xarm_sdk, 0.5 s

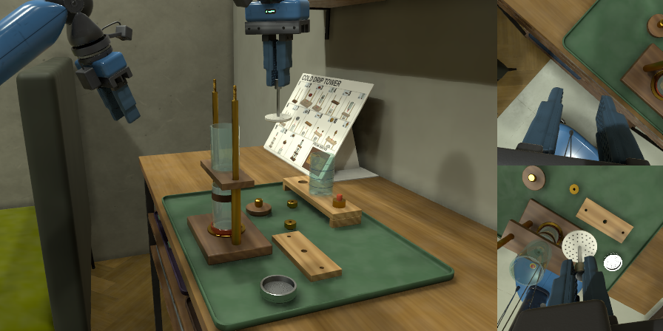R 665 88 316, 6 4 -100, 67 -74 1, 11. L 422 289 238, 35 21 -91, 52 -86 0, 36. Base. Camera 372 -579 378, 32 90 -29, 94 -34 0
right.set_servo_cartesian([665.3, 88.2, 315.6, 179.7, -4.1, 42.3])
right.set_gripper_position(96)
left.set_servo_cartesian([422.1, 289.2, 237.7, -180.0, -24.0, 31.2])
left.set_gripper_position(323)
base.move(0.0, 0.0, 0.0)

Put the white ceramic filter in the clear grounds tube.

right.set_servo_cartesian([590.3, 135.6, 311.8, 179.9, -0.6, 45.1])
right.set_gripper_position(3)
left.set_servo_cartesian([422.0, 289.1, 237.9, -180.0, -24.0, 31.2])
base.move(0.1, 0.0, 0.0)
